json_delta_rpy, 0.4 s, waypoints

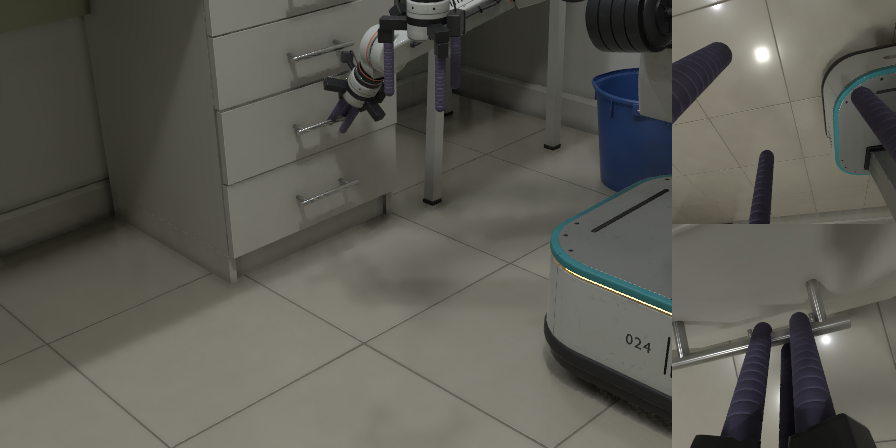R 817 164 41, 61 0 -79, 40 -87 31, 21. L 369 358 261, 0 0 -100, 0 -100 0, 116. Camera -686 1483 789, 68 -58 -45, -67 -74 -4

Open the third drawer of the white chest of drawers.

{"right": {"position": {"x": -64.8, "y": 0.5, "z": -0.3}, "rotation": {"roll": -0.1, "pitch": 0.1, "yaw": 0.1}, "grip": 0.00}, "left": {"position": {"x": -0.9, "y": -0.2, "z": 0.7}, "rotation": {"roll": 0.1, "pitch": -0.1, "yaw": 0.0}}}
